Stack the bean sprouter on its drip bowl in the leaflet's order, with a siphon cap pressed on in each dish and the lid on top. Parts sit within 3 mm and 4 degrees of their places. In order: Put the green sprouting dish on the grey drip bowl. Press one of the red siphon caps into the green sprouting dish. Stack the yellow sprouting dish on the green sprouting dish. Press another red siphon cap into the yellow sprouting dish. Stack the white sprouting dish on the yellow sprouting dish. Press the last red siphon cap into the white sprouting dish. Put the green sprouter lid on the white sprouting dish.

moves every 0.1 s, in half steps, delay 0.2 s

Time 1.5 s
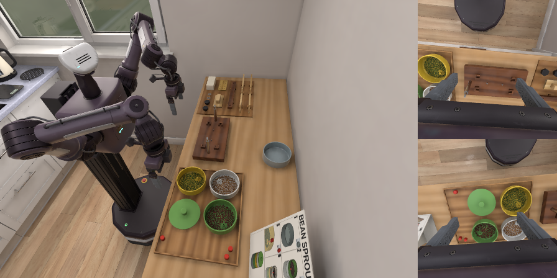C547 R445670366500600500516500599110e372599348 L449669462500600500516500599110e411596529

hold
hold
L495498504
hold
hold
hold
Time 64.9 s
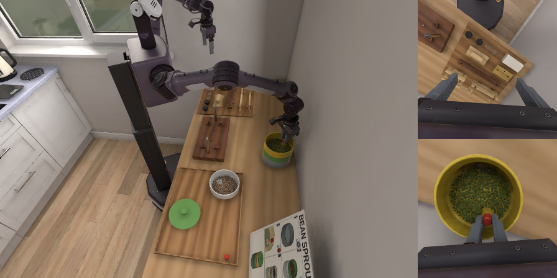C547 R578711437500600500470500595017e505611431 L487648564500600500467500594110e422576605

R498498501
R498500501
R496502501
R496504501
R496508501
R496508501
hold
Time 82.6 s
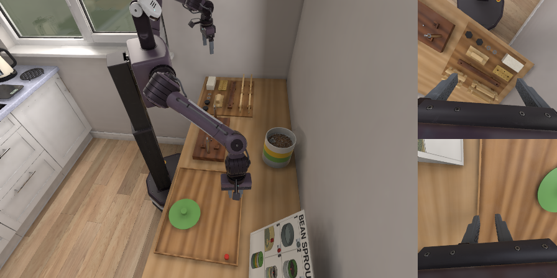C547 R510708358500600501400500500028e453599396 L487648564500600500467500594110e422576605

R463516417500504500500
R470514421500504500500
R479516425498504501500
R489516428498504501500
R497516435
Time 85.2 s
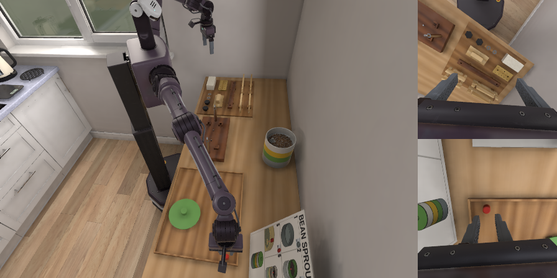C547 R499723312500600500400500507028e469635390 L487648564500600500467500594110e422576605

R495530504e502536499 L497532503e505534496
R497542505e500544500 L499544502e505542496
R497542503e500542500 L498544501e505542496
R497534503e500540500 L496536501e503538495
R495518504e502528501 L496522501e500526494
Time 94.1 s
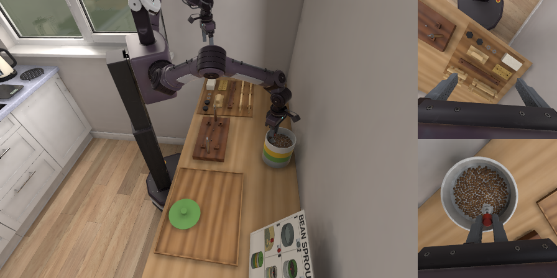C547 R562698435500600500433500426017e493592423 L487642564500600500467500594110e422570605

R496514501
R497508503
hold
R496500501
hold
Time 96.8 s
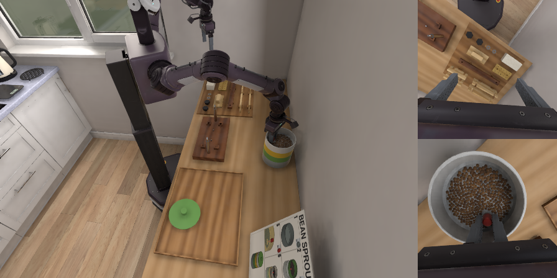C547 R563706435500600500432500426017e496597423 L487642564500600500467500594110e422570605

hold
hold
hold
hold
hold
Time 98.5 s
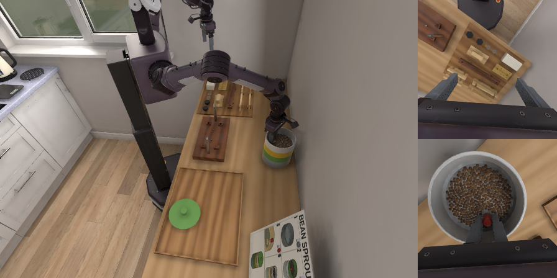C547 R563706435499600500433500426017e496597423 L487642564500600500467500594110e422571605

hold
hold
hold
R498492501
R496486501
R496480501
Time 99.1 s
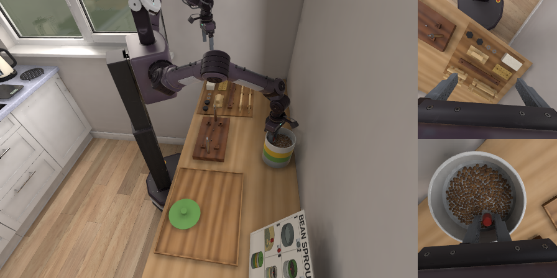C547 R562706435499600500433500426025e496597423 L487642564500600500467500594110e422571605

R496472501
R498462501
R496454499
R488450495
R478452489
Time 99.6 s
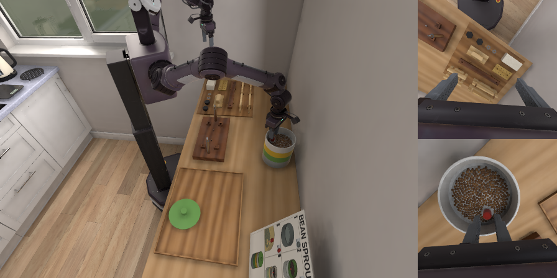C547 R563698435500600500433500426025e494594423 L487642564500600500467500594110e422571605

R462470475
R448492460500504500503
R439506452500508500500
R434510450500512500505
R430510449500514500500
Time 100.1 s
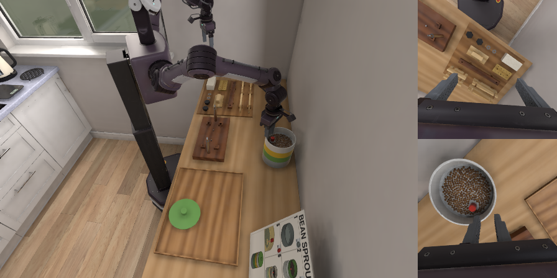C547 R554691428500600500431500427025e485589417 L487642564500600500467500594110e422571605

R426512450498514501508
R422514449498514501500
R419514448501516502503e438502469
R420516443501516502500e438494480
R421518439498516501503e440490485
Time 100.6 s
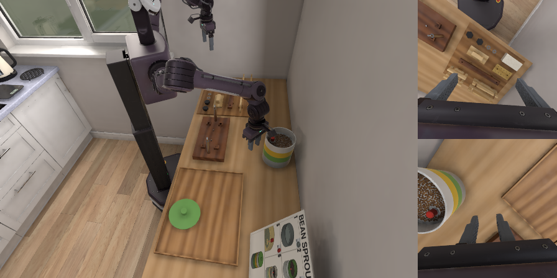C547 R534695413500600500422500437037e468591403 L487642564500600500467500594110e422571605

R421518439498516501500e444486493
R417518440500518500504e446484500
R417516440500518500500
R418516437500516500500
R419518439500516500500
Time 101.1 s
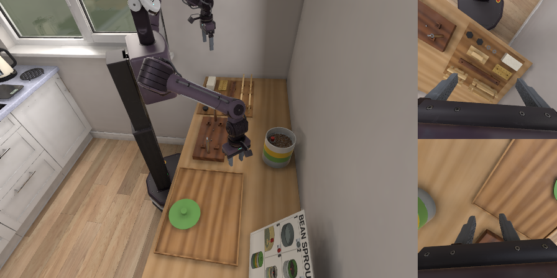C547 R512701396500600501413500451043e451588399 L487642564500600500467500594110e422571605

R418518442498516501500
R418518444498516501500
R418520444500516500500
R421520445500516500500
R426520450500516500500
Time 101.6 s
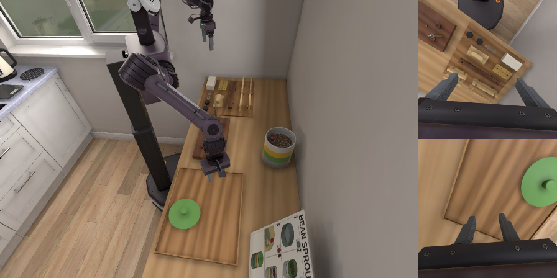C547 R490706379500600500406500465043e438585401 L487642564500600500467500594110e422571605

R431520455500514500500
R432520456500514500500
R435520460498512501500
R439520465498512501500
R444522470500510500500
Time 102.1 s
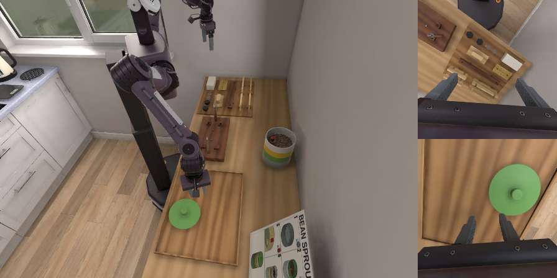C547 R471712366500600501402500479043e432586401 L487642564500600500467500594110e422571605

R449526475500510500500
R456528477498510501500
R466528480498508501500
R476526488500506500500
R488524493500504500500
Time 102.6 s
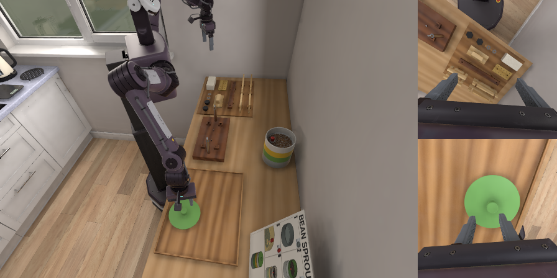C547 R458720358500600500401500488043e429590398 L487642564500600500467500594110e422571605

R493516498500502500500
R496508501500502500500
hold
R498500501
hold
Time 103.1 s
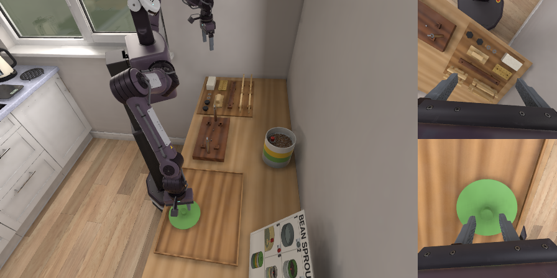C547 R455725356500600501400500491043e430594396 L487642564500600500467500594110e422571605

hold
R499506502
R499516502
R499524502
R499528502
R498524501
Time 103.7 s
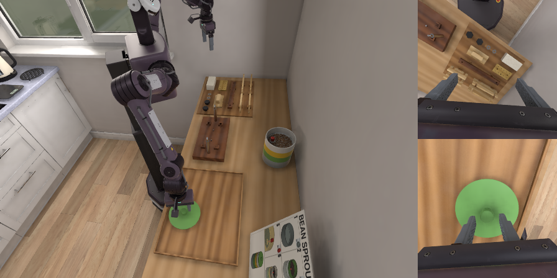C547 R455728356500600501400500491043e431595395 L487642564500600500467500594110e422571605

R498518501
hold
hold
hold
R499498502500500500460
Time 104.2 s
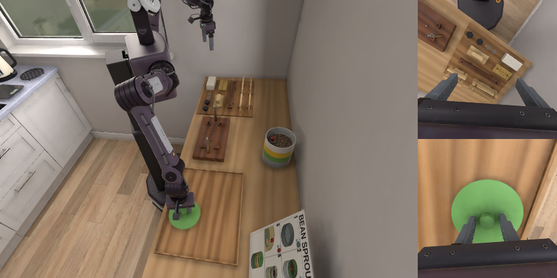C547 R456733356500600501400500491043e432599392 L487642564500600500467500594110e422571605

R498500501500500500460
R498500501500500500460
hold
R497498503499500498470
hold
hold
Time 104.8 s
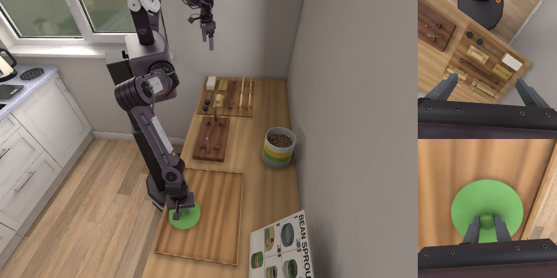C547 R456733356500600501400500492026e432599392 L487642564500600500467500594110e422571605

R498498501
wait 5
R498494501
R499490502
R501482504
R504472507
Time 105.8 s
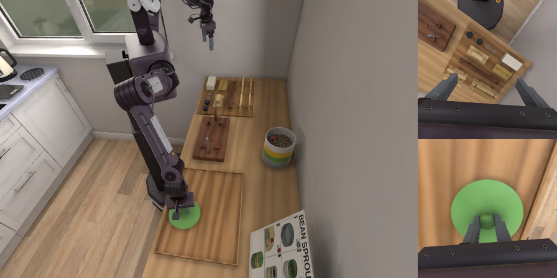C547 R456732356500600501400500492025e432599393 L487642564500600500467500594110e422571605

R511466511
R516464514500498500500e492482510
R526464520
R535462523
R543462528500498500500
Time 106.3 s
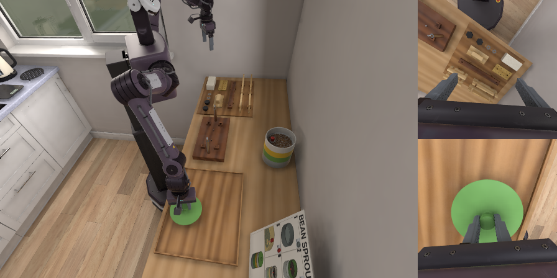C547 R458725359500600500400500491025e430594395 L487642564500600500467500594110e422571605

R548462532
R552464538500498500500
R553464541
R560464544500498500500
R567464546
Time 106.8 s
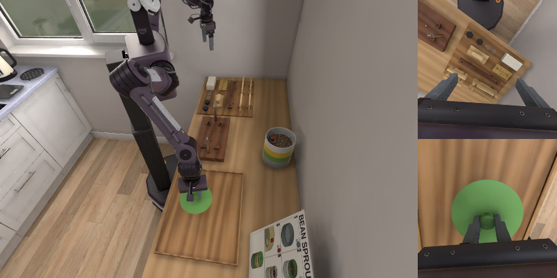C547 R471715367500600500401500489025e431588399 L487642564500600500467500594110e422570605

R572466549502498499500
R574464550
R576464552500498500500
R577466555500496500500
R577466555
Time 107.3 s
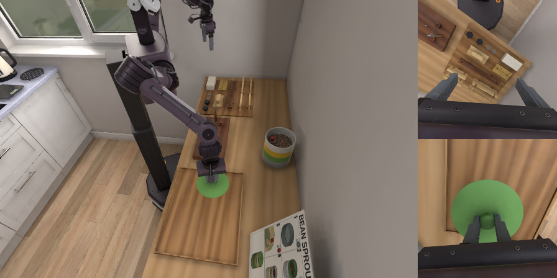C547 R490706379500600501401500488025e436586400 L487642564500600500467500594110e422570605

R579464555
R579464553499498498500
R579466553500496500500
R577468553
R576472552500498500500
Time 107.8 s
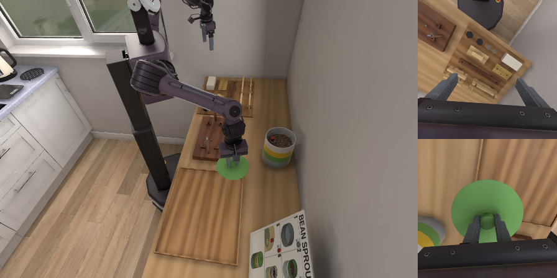C547 R513696394500600500401500485025e447589398 L487642564500600500467500594110e422570605

R577472553499498498500
R575474554501498498500
R572480551501498498500
R571484547499496498500
R569488547
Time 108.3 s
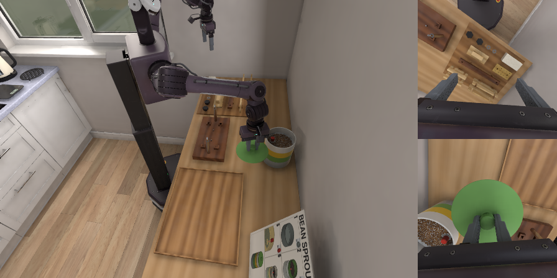C547 R535689409499600500401499483025e465594399 L487642564500600500467500594110e422570605

R567492548
R562496545502498499500
R557498542
R552502540499498498500
R547504535499498498500
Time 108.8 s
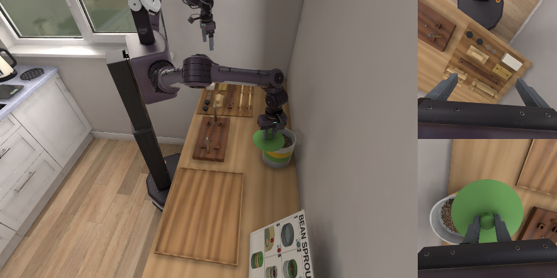C547 R554687421499600500402499482025e483593411 L487642564500600500467500594110e422570605

R539506529
R534508524
R526510518
R516512512499498498500
R506510507
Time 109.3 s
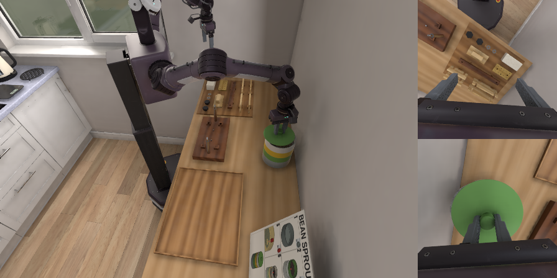C547 R568689430499600500402499480025e494595423 L487642564500600500467500594110e422570605

R501506504
hold
hold
hold
R496500501
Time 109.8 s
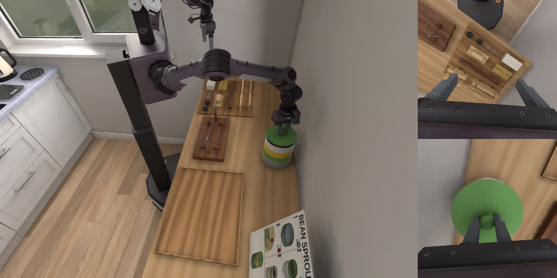C547 R571692432500600500402500480025e497596425 L487642564500600500467500594110e422570605

R496504501
R496506501
R496508499
R496510499
R496508501
R496506501
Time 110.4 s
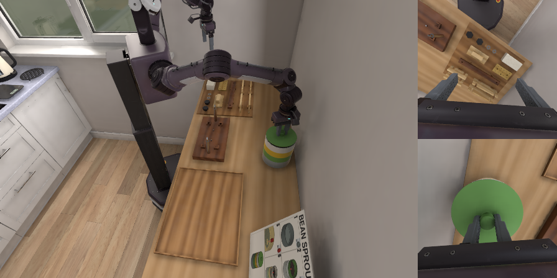C547 R571694432500600500402500479025e497597424 L487642564500600500467500594110e422570605

hold
R496500501
hold
hold
R498500499
R498504499
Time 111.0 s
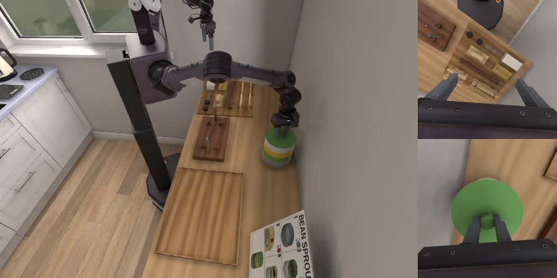C547 R570696432500600500402500480025e498598424 L487642564500600500467500594110e422570605

R498506499
R498508499
R498510499
hold
hold
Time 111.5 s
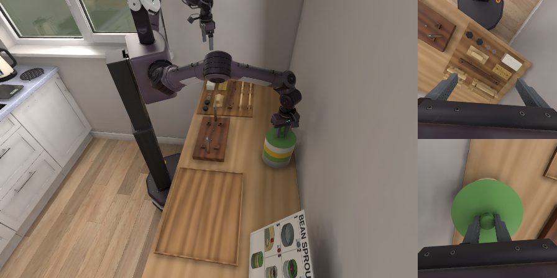C547 R570696431500600501402500480025e498599425 L487642564500600500467500594110e422570605

R496504499
R496500499500500500525
hold
hold
hold
hold
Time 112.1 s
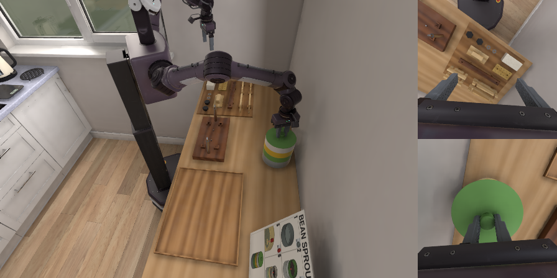C547 R571696431500600501402500479025e498598424 L487643564500600500467500594110e422570605

hold
R497494503
R497488503
R494482502
R492470500
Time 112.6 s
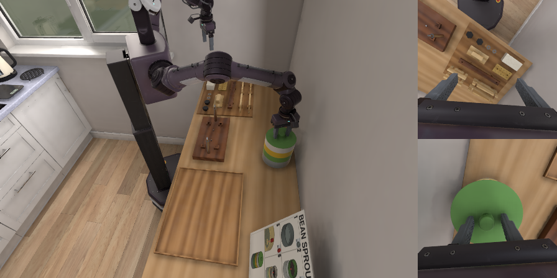C547 R570696431500600501402500480050e498598424 L487642564500600500467500594110e422570605

R487458497
R475454486
R460458474500500500508
R444472462
R435486453498500501520
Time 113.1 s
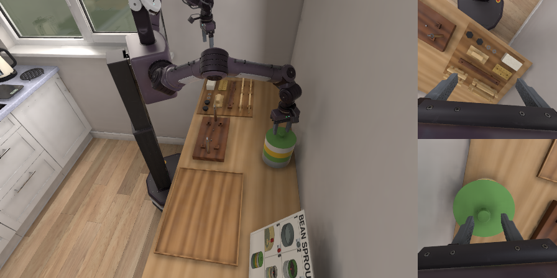C547 R568688430500600501402500479050e494594422 L487642564500600500467500594110e422570605

R430492451
R428494451500500500532
R425494452
R422494451500500500522
R425492452e437502468
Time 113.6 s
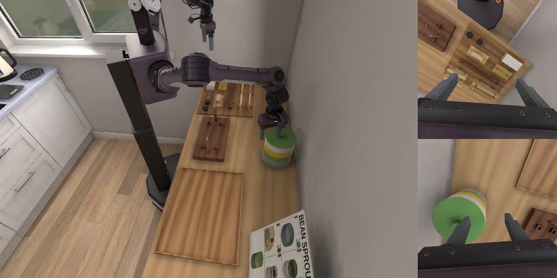C547 R551684417500600501402500480071e478592408 L487642564500600500467500594110e422570605

R428492456499500502508
R433494458
R438496463500500500506
R448496469
R458498474
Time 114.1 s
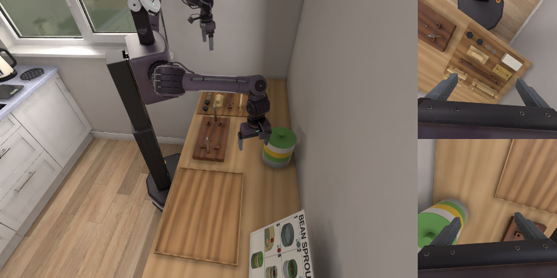C547 R532683404500600501402500479101e459593398 L487642564500600500467500594110e422571605

R469498484
R481498491
R491498496
hold
hold
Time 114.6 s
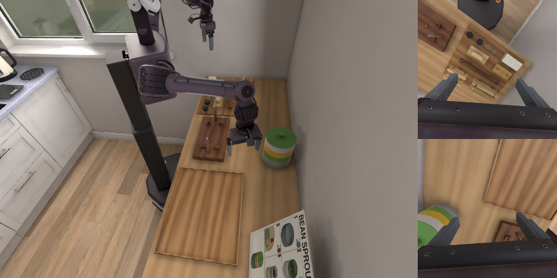C547 R522683398500600501402500479107e449591397 L487642564500600500467500594110e422571605

hold
hold
hold
hold
hold
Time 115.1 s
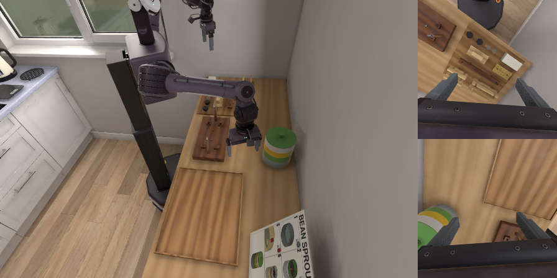C547 R522683398500600501402500479107e449591397 L487642564500600500467500594110e422571605

hold
hold
hold
hold
hold
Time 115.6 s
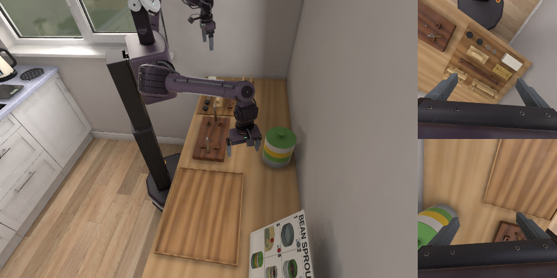C547 R522683398500600501402500479107e449591397 L487642564500600500467500594110e422571605

done
